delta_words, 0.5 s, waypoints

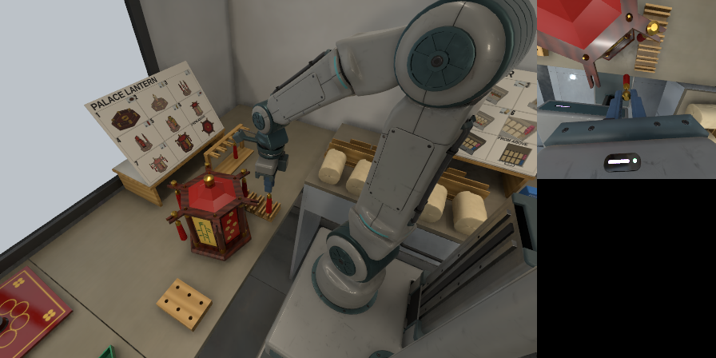R 10 506 496, 0 100 1, 29 0 96, 14. Base. Camera 1525, 1 70 72, 100 -1 0

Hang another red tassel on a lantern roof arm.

R left 17 down 1 near 52 ccw 1 close 14 B500500500
